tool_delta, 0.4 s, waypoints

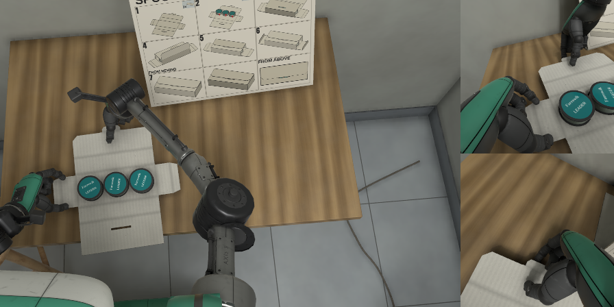R -296 1210 505, -25 86 -44, -13 42 90, 22, tips 15 21 124, 15 73 125, 6 43 74, -10 40 66, -22 39 59. L -397 1210 352, 44 88 19, 19 11 -98, 37, tips 15 -11 125, 16 -80 126, 6 -45 63, -10 -43 56, -22 -42 51. Base. Camera 1241, 0 94 35, 100 0 0

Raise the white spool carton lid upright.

R497494510484500495497t500502501i500496500m500500500r500501500l500500500 L497499506493500496485t502474496i502527494m500500500r500500500l501501500 B500500500
